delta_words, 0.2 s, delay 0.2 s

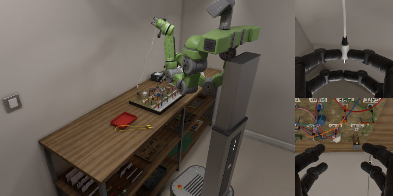R 118 668 1610, -47 82 32, -57 0 -82, 60, tips 18 -38 147, 18 38 146, -18 38 146, -18 -38 146. L 82 216 1677, -23 -9 97, -91 -34 -25, 6, tips 19 12 130, 18 -11 130, -18 -7 129, -18 7 128. Base. Camera 921, 0 47 89, 100 0 0

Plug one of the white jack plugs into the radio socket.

R left 1 up 1 near 3 close 1t500500500i500500500m500500500r500500500 L left 1 up 1 near 4 tipaway 0 close 6t500496498i500507497m500501499r500499499 B500500499
